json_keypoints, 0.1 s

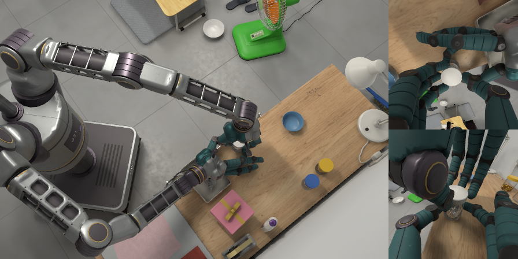R 920 63 47, 64 70 -32, 76 -63 14, 50, tips 0 -40 231, 37 134 229, 0 38 234, -37 125 232. L 920 70 106, 1 -1 -100, -93 -37 -1, 58, tips 0 39 231, 37 -27 232, 0 -47 235, -37 -26 232. Camera 816 -450 1796, -6 31 -95, 99 14 -2
{"right": {"points": [843.4, -21.1, 85.5, 893.2, 84.8, 41.6, 946.6, 40.7, 51.6], "thumb": [0.0, -40.2, 230.8], "index": [36.8, 133.5, 229.5], "middle": [0.0, 38.0, 234.1], "ring": [-36.8, 124.6, 232.3]}, "left": {"points": [918.7, 70.9, 225.6, 883.9, 55.7, 105.2, 956.7, 84.6, 106.0], "thumb": [0.0, 39.3, 231.3], "index": [36.8, -27.0, 232.1], "middle": [0.0, -47.4, 235.2], "ring": [-36.8, -26.0, 232.3]}}

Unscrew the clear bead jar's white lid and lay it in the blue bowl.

{"right": {"points": [845.2, -21.0, 85.5, 901.4, 79.8, 42.6, 943.2, 45.1, 51.1], "thumb": [0.0, -18.0, 224.2], "index": [36.9, 142.2, 223.9], "middle": [0.0, 3.5, 222.4], "ring": [-36.9, 124.2, 232.4]}, "left": {"points": [918.3, 66.2, 225.7, 896.0, 43.4, 105.8, 939.5, 89.6, 105.7], "thumb": [0.0, 20.3, 225.3], "index": [36.9, -23.3, 231.1], "middle": [0.0, -22.4, 230.2], "ring": [-36.9, -23.0, 231.1]}}
